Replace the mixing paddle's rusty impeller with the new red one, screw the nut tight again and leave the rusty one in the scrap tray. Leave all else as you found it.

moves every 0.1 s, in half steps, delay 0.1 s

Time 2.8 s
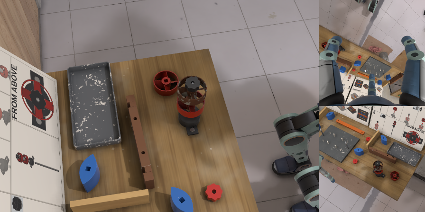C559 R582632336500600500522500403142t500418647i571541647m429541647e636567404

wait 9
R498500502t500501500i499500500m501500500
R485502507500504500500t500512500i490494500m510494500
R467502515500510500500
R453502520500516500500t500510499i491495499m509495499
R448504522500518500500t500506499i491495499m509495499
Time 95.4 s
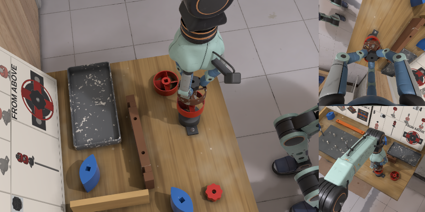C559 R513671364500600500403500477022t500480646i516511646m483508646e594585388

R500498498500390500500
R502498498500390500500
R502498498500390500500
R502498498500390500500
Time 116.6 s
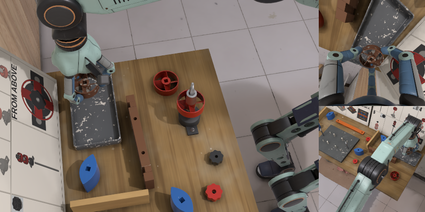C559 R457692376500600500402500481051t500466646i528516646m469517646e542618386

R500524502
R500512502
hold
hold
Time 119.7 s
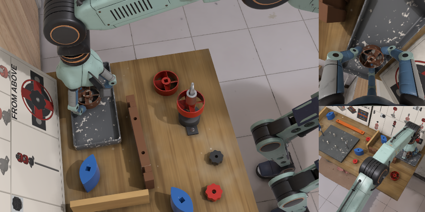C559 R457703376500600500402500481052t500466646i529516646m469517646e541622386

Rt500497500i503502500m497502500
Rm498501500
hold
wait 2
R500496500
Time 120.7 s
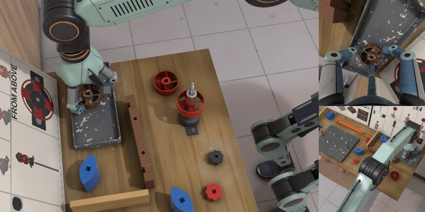C559 R457700376500600500402500481060t500462646i533519647m466519646e541621386

R500474502500474500500
R504472502500466500500
R506468502500464500500t500499500
R510466503500464500500
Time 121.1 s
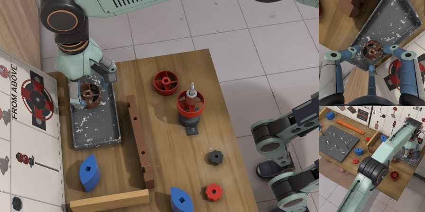C559 R457694377500600500407500462062t500461646i534520647m466519646e542618387

R515464507500464500500
R521464508500464500500
R527468508500464500500
R533472507500464500500
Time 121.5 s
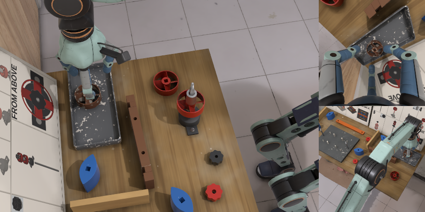C559 R461686378500600500421500438062t500460646i534520647m466519646e546612387

R539474507500464500500
R545476508500464498500
R547480510500464498500
R549486512502464500500
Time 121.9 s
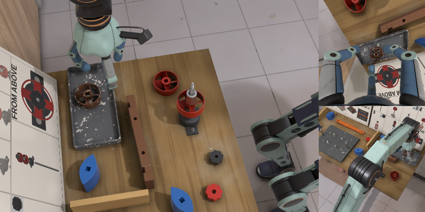C559 R470681380500600500441499419062t500460646i534520647m466519646e553601389

R551490514502464500500
R555494514500464498500
R555500512500464498500
R555506510500464500500
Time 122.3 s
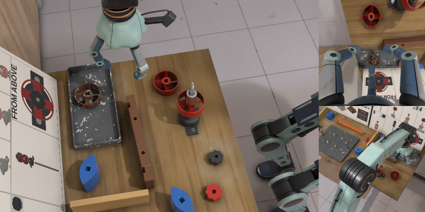C559 R481679383500600500465500406062t500460646i534520647m466519646e563591390

R551510508500464500500
R547514506500464498500
R541516507500464498500
R535520507500464500500
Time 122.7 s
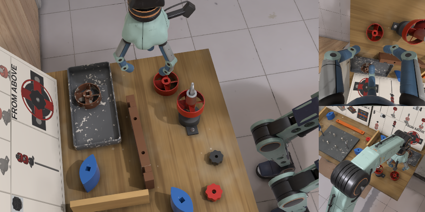C559 R492682385500600500492500400062t500460646i534520647m466519646e571584391

R531524506500464500500
R526526504502464500500
R520526502502464500500
R514526501500464500500
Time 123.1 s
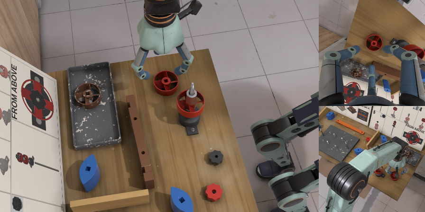C559 R498687386500600500519500402062t500460646i534520647m466519646e574582391

R508528501500466498500
R504526502500478500500
R502522500500490500500
R502514498
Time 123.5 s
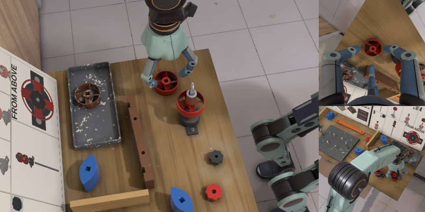C559 R500693386500600500539500408062t500460646i534520647m466519646e573583391

hold
hold
hold
R502504502t500496500i504502500m496503500
R504510502
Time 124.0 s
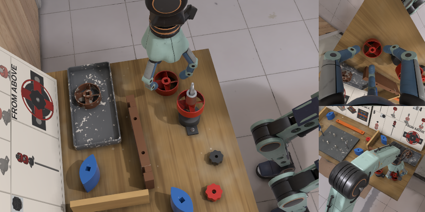C559 R500694386500600500539500408063t500460646i534520647m466519646e572583391

R502516502m497502500
R500522502
R500526500i501501500
R502524500
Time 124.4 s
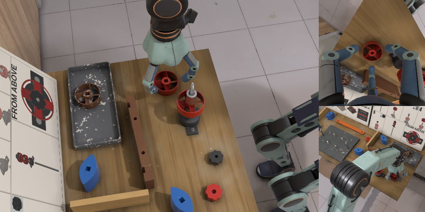C559 R501698386500600500539500408070t500457646i538521646m462522646e571584391

R500522498
R500520498
R500516500
R500510500
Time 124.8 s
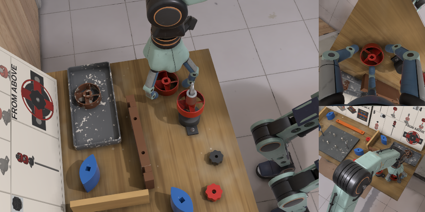C559 R501703386500600500539500408071t500457646i538522646m462522646e569586391

hold
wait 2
Rt500504500i496498500m504497500
hold
Rt500505500i496498500m504498500
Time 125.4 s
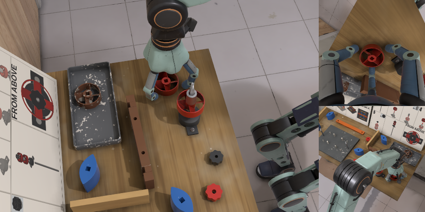C559 R501704386500600500539500408069t500457646i537522646m463521646e568586391

Rt500504500i496497500m504498500
Rt500504500i496497500m504498500
Rt500504500i496497500m504498500
Rt500504500i496498500m504498500
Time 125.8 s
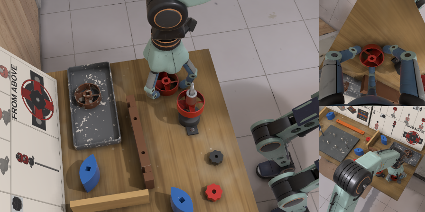C559 R501704386500600500539500408057t500463646i532518647m468518647e568586391

Rt500504500i496498500m504498500
Rt500503499i495498499m504497499
Rt500509497i488493496m512493496
Rt500515495i480489492m520489492
Rt500516495i479488491m521488491
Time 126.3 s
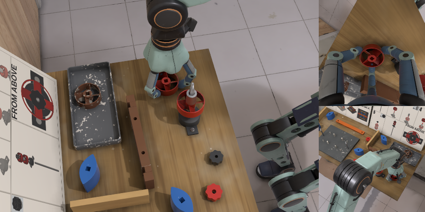C559 R501704386500600500539500408051t500466646i529517646m471517646e568586391

R500500500
Ri480488492
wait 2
R500494500
R500488500
R500478500
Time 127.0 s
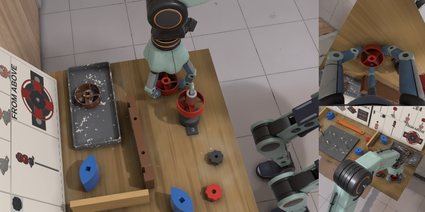C559 R501703386500600500539500408050t500467646i529516646m471516646e568586391

R500466500
R502452500
R502444498
R500440498500502500500
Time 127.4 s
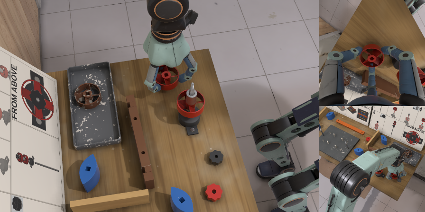C559 R501696386500600500539500408050t500467646i529516646m471516646e572583391

R500438498
R502434496500502500500
R504432494
R507434489500502498500
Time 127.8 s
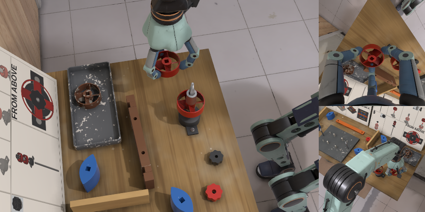C559 R501683385499600500538500408050t500467646i529516646m471516646e578579391

R507438487500502498500
R511444481500502500500
R512446475500502500500
R516454473
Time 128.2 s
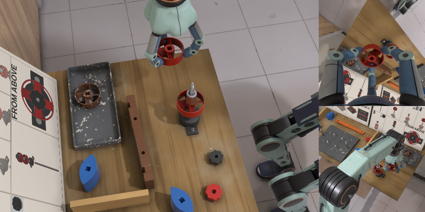C559 R503669382500600500537500407050t500467646i529516646m471516646e584576391

R516464471500502498500
R516474469500504500500
R517482466
R519490466
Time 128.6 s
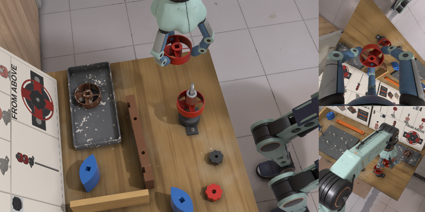C559 R506661376500600500535500406050t500467646i529516646m471516646e589574390

R519494466
R518502470
R516510473
R512514477
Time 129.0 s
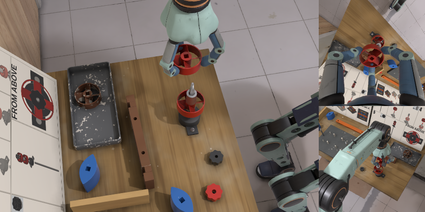C559 R510660369499600500535501406050t500467646i529516646m471516646e592573389

R511516481
R509518485
R505516490
R502514496
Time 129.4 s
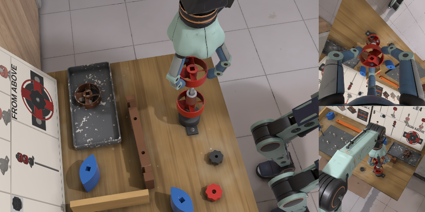C559 R513663364500600500535500406050t500467646i529516646m471516646e592573388

R502514500
R502508500
hold
hold
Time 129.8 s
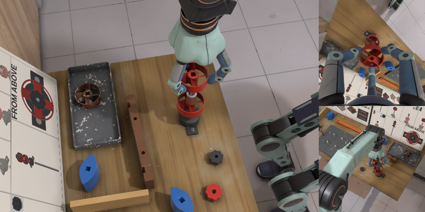C559 R513666364500600500535500406050t500467646i529516646m471516646e591573388

hold
R500502500
R500506498
R500508498
R500508500
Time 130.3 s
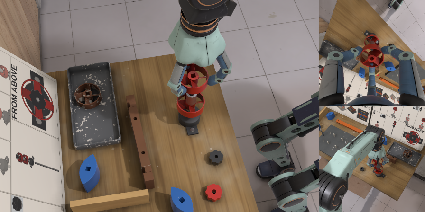C559 R513667363500600500535500406050t500467646i529516646m471516646e591573388

R500508502
R500508502
R500508500
R500508500
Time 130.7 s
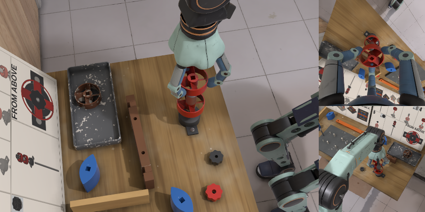C559 R513669364500600500535500406050t500467646i529516646m471516646e590574388

R500508500
R500508502
R500508502
R498508500
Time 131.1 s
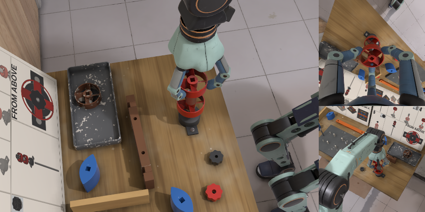C559 R513671364500600500535500406050t500467646i529516646m471516646e590574388

R498508500
R500508500
R500506500
R500506498
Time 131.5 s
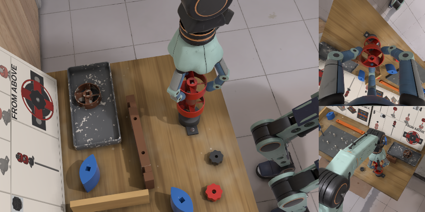C559 R513673364500600500535500406050t500467646i529516646m471516646e589574387

R500506498
R500508500
R500500500
hold
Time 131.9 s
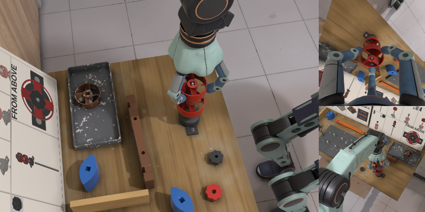C559 R513674364500600500535500406050t500467646i529516646m472517646e588575387

hold
R498498500
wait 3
R500500500
R500502500
R500504500
R500506500
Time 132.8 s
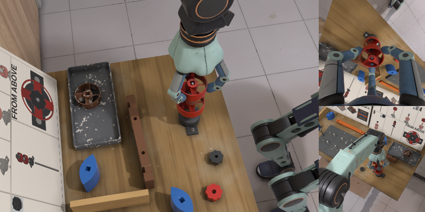C559 R513673364500600500535500406050t500467646i529516646m472517646e589574387

R500506500
R500506500
R500506500
R500506500
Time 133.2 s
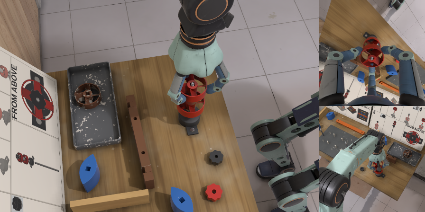C559 R513675364500600500535500406050t500467646i529516646m472517646e588575387

R500506500
R500506500i480488492m519489493
R500506500
R500506500
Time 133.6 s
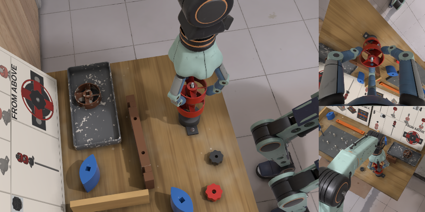C559 R513676364500600500535500406050t500467646i529516646m472517646e588575387

R500506500
R500504500
R500504500
R500504500
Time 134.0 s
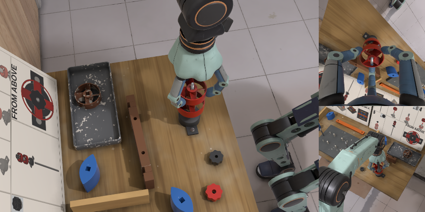C559 R513677364500600500535500406050t500467646i529516646m471517646e587575387

R500506500
R500508500
R500500500
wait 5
Rt500513496i484491494m515490494
R500500500t500505498i494496498m506496498
R500492500t500499500i501500500m499500500
R500484498t500497500i503501500m498502500
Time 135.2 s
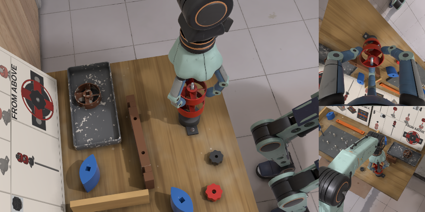C559 R513677364500600500535500406051t500466646i529516646m471516646e587575387

R500478498t500496500i504502500m496503500
R502476498500502500500t500493500i506504500m494504500
R504474496500510498500
R505470492500518498500t500497500i503502500
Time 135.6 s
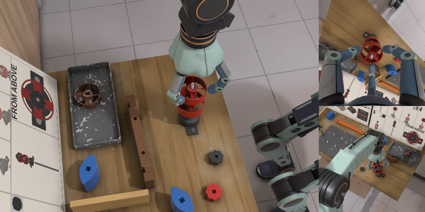C559 R513673363499600500534500406061t500461646i534518646m467519646e589574387

R505468486500520500500i501501500
R509466481500522500500
R510466477500522500500
R514466473500520500500
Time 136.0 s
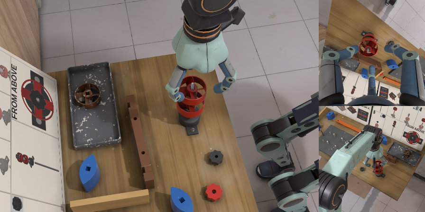C559 R515666361500600500520500402067t500458646i536520646m464521646e592573387

R517470466500520500500
R519476462500522500500
R519484460500522500500
R519492460498522498500
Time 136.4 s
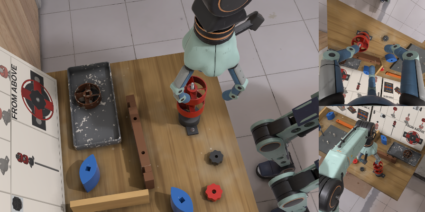C559 R518660354500600501504501400067t500458646i536521646m464521646e595572387

R521504462498520498500
R521514466500520500500
R520526468500522500500
R516538471500522500500
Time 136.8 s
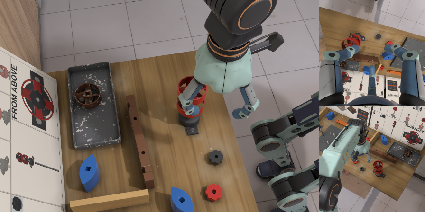C559 R523660346500600500488500401067t500458646i536521646m464521646e595572386

R512548477500520500500
R509552483498520500500
R507558487
R505562490
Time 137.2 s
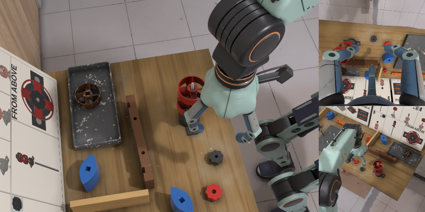C559 R526670340500600500472500404067t500458646i536521646m464521646e593573383

R502564494500500500500
R502564498
R500560500
R500556500
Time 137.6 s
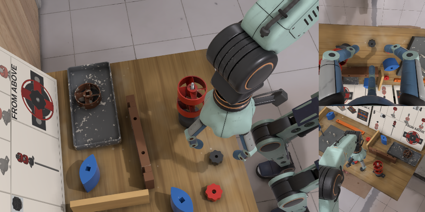C559 R526684339500600500471500404067t500458646i536521646m464521646e588576380

R500548500
R500536500
R500520500
R500506500
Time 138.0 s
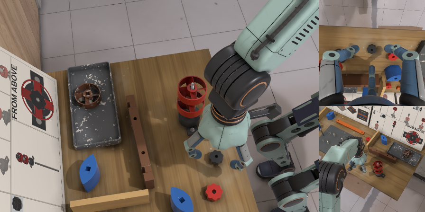C559 R526694339500600500471500404067t500458646i536521646m464521646e583579377

hold
hold
R500504500t500511500i490495500m510494500
R500508500
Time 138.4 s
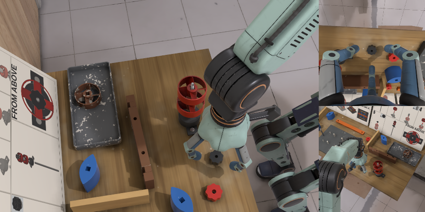C559 R526695339500600500471500404067t500458646i536520646m464521646e583579377

R500514500t500508500i493496500m506496500
R500518500t500504500i494497499m505497499
R500520500t500503500i497498500m503498500
R500520500t500505499i494496498m507496498
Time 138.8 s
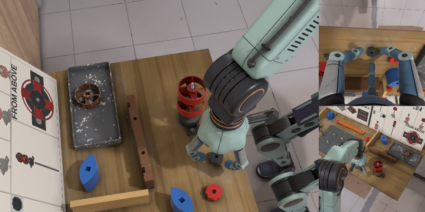C559 R526698339500600500471500404044t500469646i526515646m474515646e582580376

R500520498t500501501i500500501m501500501
R500518498t500505498i494496498m506497498
R500514500t500499500i502501501m498501501
R500510500t500498501
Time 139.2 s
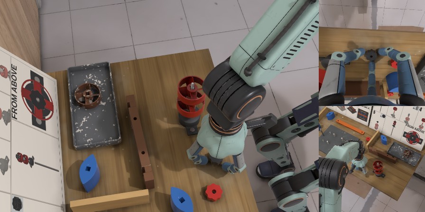C559 R526703338500600500471500404034t500474645i522512645m478513645e580581375

hold
hold
hold
Rt500506499i496498500m504498500
hold
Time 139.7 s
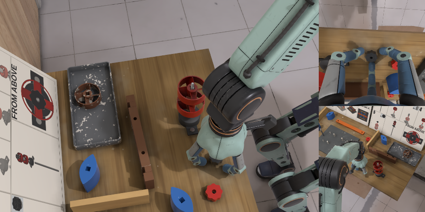C559 R526703338500600500471500404041t500471647i525514646m475514646e579582374

Rt500505500i496498500m504498500
Rt500504500i496498500m504498500
Rt500504500i496498500m504498500
Rt500505500i496498500m504498500
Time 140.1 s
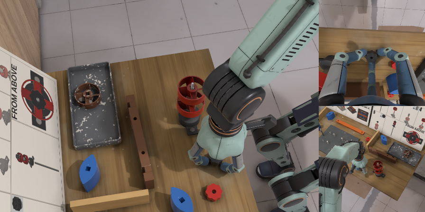C559 R526703338500600500471500404029t500478646i520511646m481512646e579582374

Rt500505500i496498500m504497500
Rt500503499i496498498m504497498
Rt500508496i489493494m511493494
Rt500514492i482489489m518489489
Rt500516492i481489489m519488489
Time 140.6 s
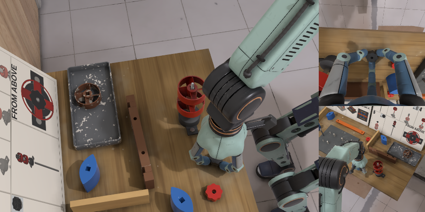C559 R526703338500600500471500404024t500480647i517510646m483510646e579582374

hold
hold
Ri483488490
hold
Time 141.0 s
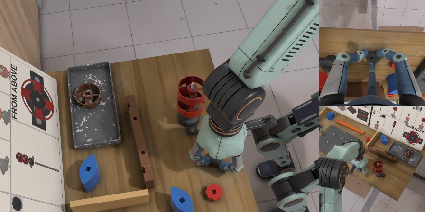C559 R526703338500600500471500404022t500481646i516510645m483510646e579582374

hold
R500496500
R502490500
R500480500
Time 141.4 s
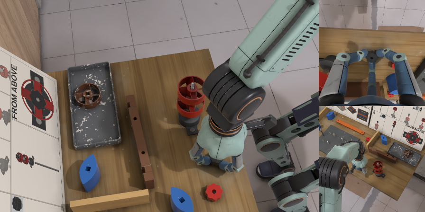C559 R526703338500600500471500404022t500481646i517510646m483510646e579582374

R500470502
R500462502
R500456500500498500500
R500452500500486500500
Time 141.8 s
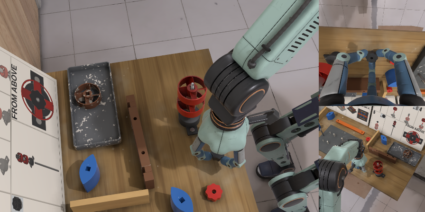C559 R526697339500600500471500404022t500481646i517510646m483510646e582579376

R498448500500472500500
R498448502500464498500
R500446504500462498500
R498448506500464500500
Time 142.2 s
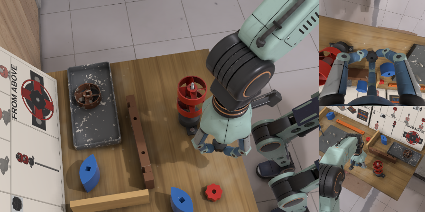C559 R526686339500600500488500401022t500481646i517510646m483510646e587576379

R496448506500464500500
R495450510502464500500
R491452513500464500500
R491456515500464500500
